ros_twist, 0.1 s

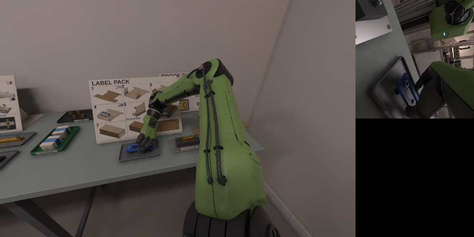R 457 -347 28, 45 45 -78, -70 71 1, 19, tips 15 23 124, 15 71 125, 6 43 72, -10 40 64. Base. Head -58 31. Camera 97 -77 425, 45 -73 -52, -85 -52 0

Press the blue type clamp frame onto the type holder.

twist: {linear: {x: -0.001, y: 0.014, z: 0.143}, angular: {x: 0.00, y: -0.03, z: 0.16}}
gripper: {position: 0.004}
thumb: {thumb_x: 0.000, thumb_y: 0.000, thumb_z: 0.000}
index: {index_x: 0.000, index_y: 0.000, index_z: 0.000}
middle: {middle_x: 0.000, middle_y: 0.001, middle_z: -0.016}
ring: {ring_x: 0.000, ring_y: 0.000, ring_z: -0.015}
cmd_vel: {linear: {x: 0.000, y: 0.000}, angular: {z: 0.00}}
head: {pan: 0.00, tilt: 0.00}
